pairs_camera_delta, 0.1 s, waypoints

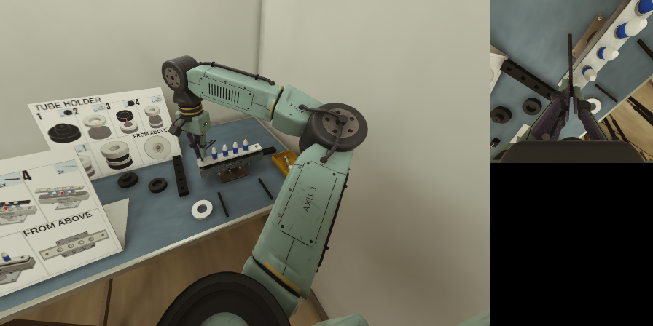R -150 -37 563, 0 73 69, 88 33 -35, 4. Base. Head -16 43. Camera 494, 0 -73 -68

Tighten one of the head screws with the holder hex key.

position x=+1 y=+0 z=+2 rotation rx=-0.5 ry=-6.1 rz=-5.4 grip=-4 | base forward=-1 left=+0 turn_left=+0.0 | head pan=+0.6 tilt=-0.5
